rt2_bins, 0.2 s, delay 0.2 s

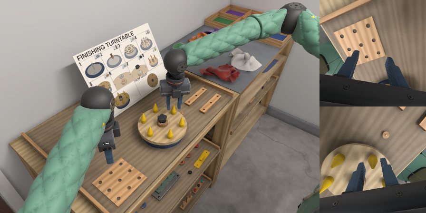R 712 73 102, 0 0 -100, -50 -87 0, 33. L 643 402 133, 0 1 -100, 93 -36 0, 55. Camera 162 564 761, 59 -45 -67, -61 -80 0

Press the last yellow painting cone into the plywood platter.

0 125 105 152 128 128 128 94 128 128 128 128 128 128 127
